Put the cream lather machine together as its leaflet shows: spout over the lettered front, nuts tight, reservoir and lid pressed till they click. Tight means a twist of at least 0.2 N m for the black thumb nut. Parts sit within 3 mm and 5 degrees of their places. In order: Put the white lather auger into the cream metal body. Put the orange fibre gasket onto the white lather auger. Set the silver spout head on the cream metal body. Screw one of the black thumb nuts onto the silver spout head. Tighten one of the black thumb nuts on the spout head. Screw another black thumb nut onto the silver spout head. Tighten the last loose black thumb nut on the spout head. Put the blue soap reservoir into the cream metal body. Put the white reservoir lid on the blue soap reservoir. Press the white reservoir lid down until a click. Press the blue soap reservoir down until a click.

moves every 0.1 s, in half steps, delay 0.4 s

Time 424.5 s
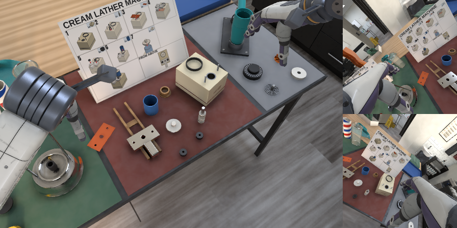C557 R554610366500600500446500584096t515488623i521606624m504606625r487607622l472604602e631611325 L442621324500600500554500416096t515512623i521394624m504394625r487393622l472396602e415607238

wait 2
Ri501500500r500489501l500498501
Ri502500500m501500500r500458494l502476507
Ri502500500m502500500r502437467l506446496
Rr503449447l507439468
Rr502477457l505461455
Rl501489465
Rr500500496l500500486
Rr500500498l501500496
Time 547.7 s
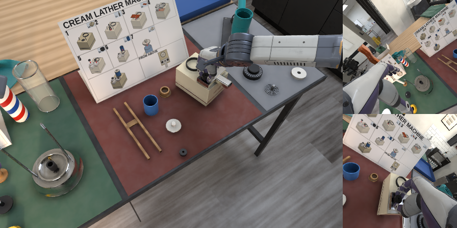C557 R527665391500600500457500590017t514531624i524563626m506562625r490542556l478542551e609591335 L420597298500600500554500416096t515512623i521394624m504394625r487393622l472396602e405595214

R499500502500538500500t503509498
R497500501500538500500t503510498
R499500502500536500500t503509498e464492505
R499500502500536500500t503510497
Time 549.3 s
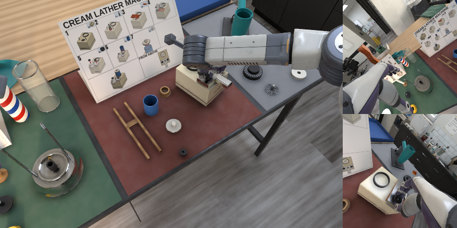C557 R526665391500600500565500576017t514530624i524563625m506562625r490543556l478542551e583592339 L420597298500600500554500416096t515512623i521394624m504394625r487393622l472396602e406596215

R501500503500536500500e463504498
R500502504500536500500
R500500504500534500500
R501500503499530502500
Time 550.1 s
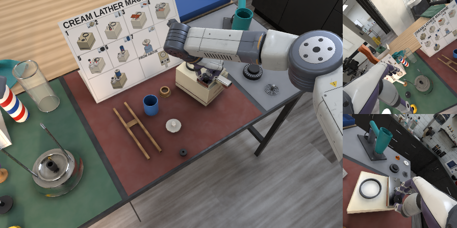C557 R526665391500600500595500531017t514531624i524563625m506562625r490543556l478542551e568596339 L420596297500600500554500416096t515512623i521394624m504394625r487393622l472396602e405595214

hold
Rt502506498i500497499m500498499
R500498504t500501500i500501500m500500501
Rt500498500i500502500m500502500
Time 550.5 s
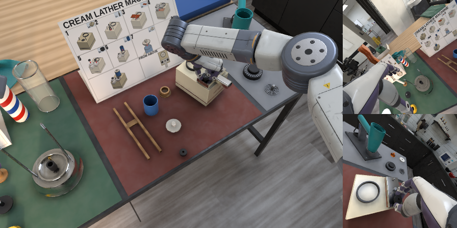C557 R526665391500600500598500521017t514531624i524563625m506562625r490543556l478542551e566596338 L420597298500600500554500416096t515512623i521394624m504394625r487393622l472396602e405595214

R501498503499498502500t500497500i500504500m500504500
R501496503499488502500i500503500
R500496500500478500500i500501500
R500496500500470500500t501499500
R501494498500464500500r500499501l500499501
R501496498500462500500m500501500r500499502l500500503
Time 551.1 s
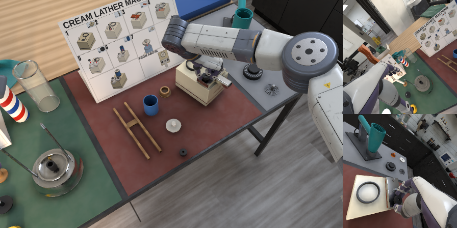C557 R526664391500600500597500523023t513527624i524566625m506565625r490543556l478542551e566596338 L420597298500600500554500416096t515512623i521394624m504394625r487393622l472396602e405595214

R500498500500464500500i500501500r500498506l500498505
R500500500500464500500t501500500r500499504l500499503
R500500500500462500500r500499507l501498504e531484499
R500500500500462500500
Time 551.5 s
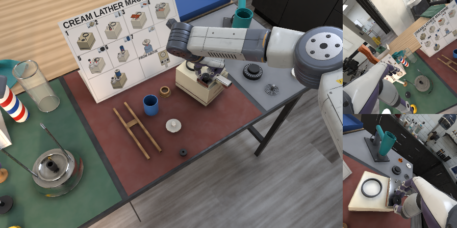C557 R526663391500600500589500545025t514527624i524566625m506566625r490542557l478541552e571593339 L420597298500600500554500416096t515512623i521394624m504394625r487393622l472396602e405595214

R500500500500464500500r500499503l501499503
R500500500500464500500r500500501
R500500500500464500500r500500501
R500500500500464500500l500500501
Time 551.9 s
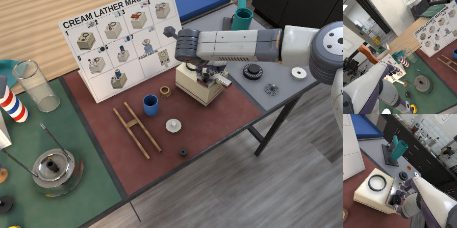C557 R526663391500600500573500568026t515526624i524567625m506567625r490541563l478539557e578590339 L420597298500600500554500416096t515512623i521394624m504394625r487393622l472396602e405596214

R501500498500464500500e533492496
R501500498499464502500
R500500500499464502500
R502500501500462500500
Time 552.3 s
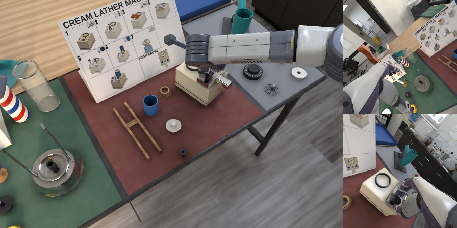C557 R526663391500600500555500584026t515526624i524567625m506567625r490540566l479539559e585589339 L420597298500600500554500416096t515512623i521394624m504394625r487393622l472396602e405596214

R502500501500464500500
R500500500500464500500e531498495
R500500500500464500500
R501500498500464500500
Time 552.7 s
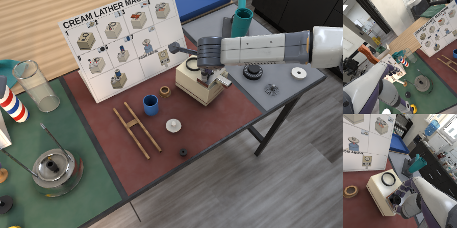C557 R526663391500600500526500596026t515526624i524567625m506567625r490540566l479539560e593588338 L420597298500600500554500416096t515512623i521394624m504394625r487393622l472396602e406596215

R501500498499464502500
R500500500499464502500
R502500501500462500500e526500492
R502500501502462501500
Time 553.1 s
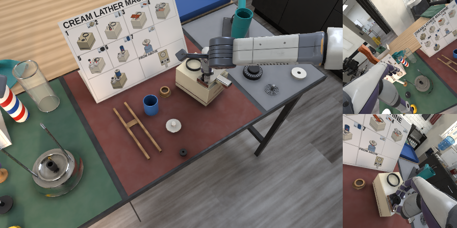C557 R526663391501600500499500600026t515526624i524567625m506567625r490540566l479539560e600588337 L420597298500600500554500416096t515512623i521394624m504394625r487393622l472396602e405595214

R500500500501464503500
R500500500499464502500
R502500501498464499500
R502500501500464500500
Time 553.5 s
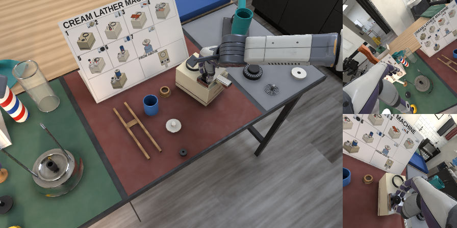C557 R527663391501600500471500596026t515526624i524567625m506567625r490540566l479539560e606589336 L420597298500600500554500416096t515512623i521394624m504394625r487393622l472396602e405596214

R500500500500464500500
R500500500500464500500e508502497
R500500500500462500500
R502500501500462500500
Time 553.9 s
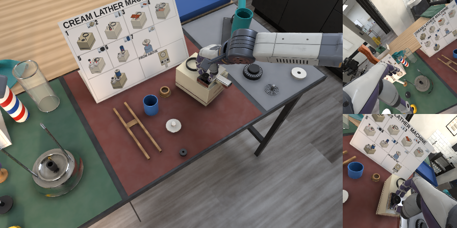C557 R527663391501600500446501584026t515526624i524567625m506567625r490540566l479539560e610591334 L420596298500600500554500416096t515512623i521394624m504394625r487393622l472396602e405596214

R500500500500464500500
R500502500500464500500
R500500500500462500500
R502500501500462500500
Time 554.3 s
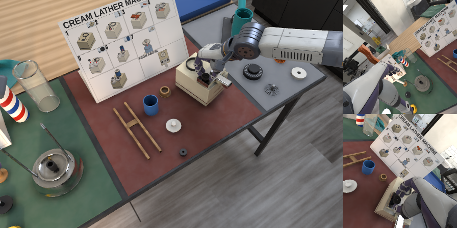C557 R527663391501600500425500566026t515526624i524567625m506567625r490540566l479539560e613592334 L420597298500600500554500416096t515512623i521394624m504394625r487393622l472396602e405596214

R501500503500462500500
R501500503500464500500
R500500500500464500500e483512507
R500502500500462500500
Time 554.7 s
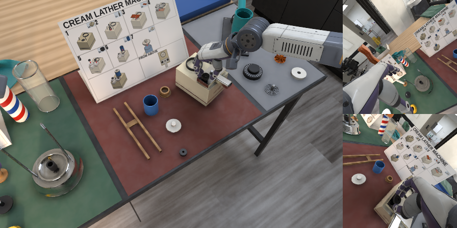C557 R527663391501600500410500543026t515526624i524567625m506567625r490540566l479539560e613596334 L420597298500600500554500416096t515512623i521394624m504394625r487393622l472396602e406596214

R500502500500462500500
R500502500499462502500
R499500502500464500500
R500500500500464500500
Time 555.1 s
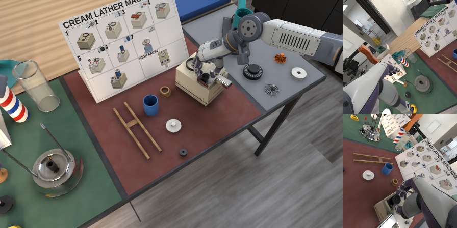C557 R527663391500600500402500520026t515526624i524567625m506567625r490540566l479539560e611601336 L420596298500600500554500416096t515512623i521394624m504394625r487393622l472396602e405595214

R500500500500464500500
R500504500500462500500
R497506501500464500500
R497506501500468500500e454502509
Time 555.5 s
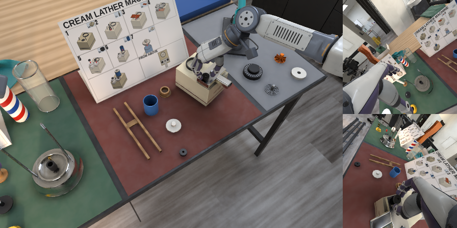C557 R527663391500600500401500489026t515526624i524567625m506567625r490540566l479539560e605604337 L420597298500600500554500416096t515512623i521394624m504394625r487393622l472396602e405595214

R500506500501474498500
R500502500501486498500
hold
hold
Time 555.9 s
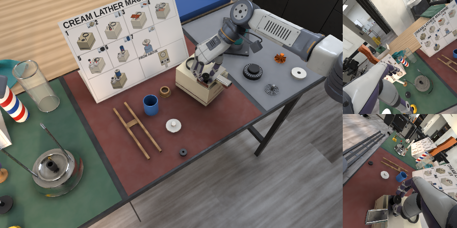C557 R527664391499600500407499462026t515526624i524567625m506567625r490540566l479539560e596607339 L420597298500600500554500416096t515512623i521394624m504394625r487393622l472396602e405595214

Rt500505500i500496500m500495500
hold
Rt500505500m500495500
Rt500499500i500501500m500495500
Rt500503499i499499500m500498499
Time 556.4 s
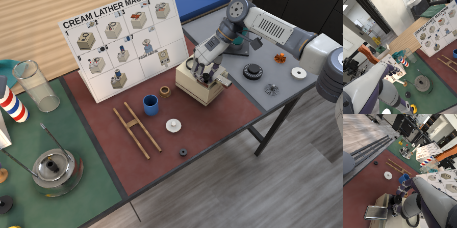C557 R527665391500600500411500454026t515526624i524567625m506567625r490540566l479539560e591607340 L420597298500600500554500416096t515512623i521394624m504394625r487393622l472396602e405595214

Rt501508498i499496499m500497498r500500498l500501498
Rt501509498r500500497l501500497
Rt501506498i500497499l501500497
Rt500507498r500500497l501501497
Rr500500497l501500497
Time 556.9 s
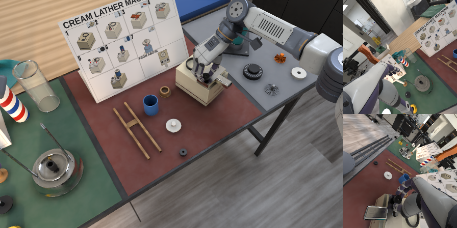C557 R527665391500600500411500454020t515529624i524565625m506562626r490540566l479539560e591607340 L420597298500600500554500416096t515512623i521394624m504394625r487393622l472396602e405595214

Rl500500498
Rr500500497l500500498
R500500500500510500500
R502500501500522500500
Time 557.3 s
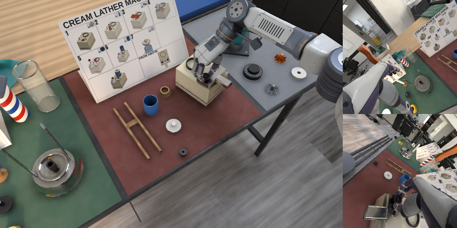C557 R527665391500600500411500454018t515531624i524565625m506563625r490540562l479540556e591607340 L420597298500600500554500416096t515512623i521394624m504394625r487393622l472396602e405595214

R502498501500530500500r500501498l500501499
R500500500500534500500
R500500500500536500500
R501500498499538502500t502506499r500501499l500501499
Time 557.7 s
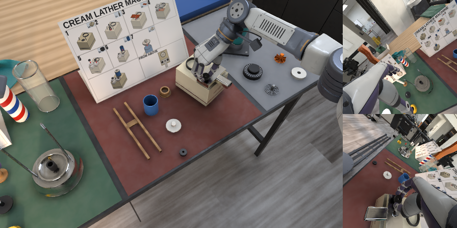C557 R527665391500600500409500459018t515531624i524565625m506563625r490540559l479540553e592607340 L420597298500600500554500416096t515512623i521394624m504394625r487393622l472396602e405595214

R500500500501538503500e538484489 Le500502500
R500500500502536501500
R500500500500536500500t503506498r500501499
R500500500500538500500t503507498i499496499m500496499
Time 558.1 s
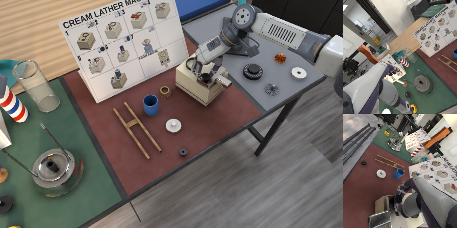C557 R527665391501600500401500483017t514531624i524565625m506563625r490541558l479541552e601606338 L420597298500600500554500416096t515512623i521394624m504394625r487393622l472396602e405595214

R500500500500536500500
R500500500500536500500
R500500500500538500500
R499500497500538500500e509472495
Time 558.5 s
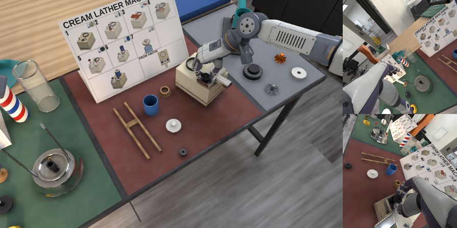C557 R527665391500600500400500508017t514531624i524565625m506563625r490542557l478541552e608603336 L420596298500600500554500416096t515512623i521394624m504394625r487393622l472396602e405595214

R499500497500536500500
R498500499500536500500
R498500499500538500500
R499500497500538500500t502510498i499495499
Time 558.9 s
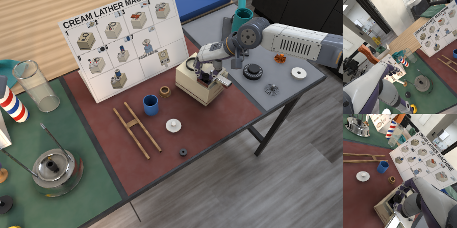C557 R527665391500600500408500538017t515531624i524564625m506562625r490543557l478541552e612599335 L420597298500600500554500416096t515512623i521394624m504394625r487393622l472396602e405595214

R499500497500536500500t502511497i499494499m500496498l500500499e496492500
R498500499498538499500
R498500499498538499500m500495498
R498500499500538500500t503510497r499501499
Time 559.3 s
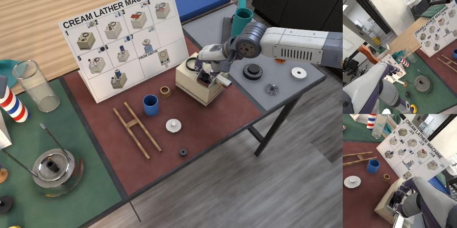C557 R527665391500600500422500562017t515531624i524564625m506562625r490543557l478541552e613594334 L420597298500600500554500416096t515512623i521394624m504394625r487393622l472396602e405595214

R498500499500538500500
R498500499500536500500
R497500501500538500500
R497500501501538498500
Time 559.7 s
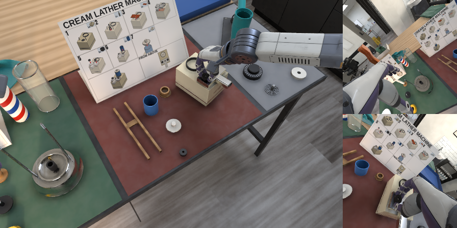C557 R527665391500600500442500581016t514532624i524564625m506562625r490543556l478541551e612592334 L420596298500600500554500416096t515512623i521394624m504394625r487393622l472396602e406595214

R497500501499538497500
R497500501498538499500e470490508
R497500501500536500500
R497500501500536500500
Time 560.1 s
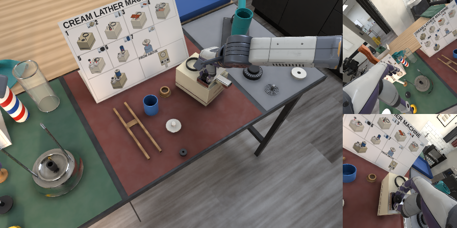C557 R527665391499600500466500594017t514531624i523564625m506561625r489543556l478541551e609591335 L420596298500600500554500416096t515512623i521394624m504394625r487393622l472396602e405595214

R497500501498538499500
R497500501498538499500
R497500501500538500500
R497500501500538500500e460496505
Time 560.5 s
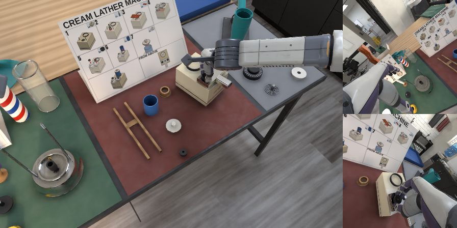C557 R527665391500600500493500600017t514531624i523563625m506561625r489543556l478541551e603590337 L420596298500600500554500416096t515512623i521394624m504394625r487393622l472396602e405595214

R497500501498538499500t504512497m500497499
R497500501498538499500
R496500503498538499500
R496500503498538499500
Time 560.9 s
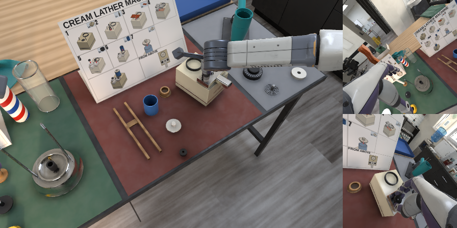C557 R527665391499600500517500598017t514531624i523563625m506561625r489543556l478541551e597590338 L420597298500600500554500416096t515512623i521394624m504394625r487393622l472396602e405595214

R497502501500538500500
R496502503501538498500
R496500503498538499500e460502501
R496502503498538499500t505512497
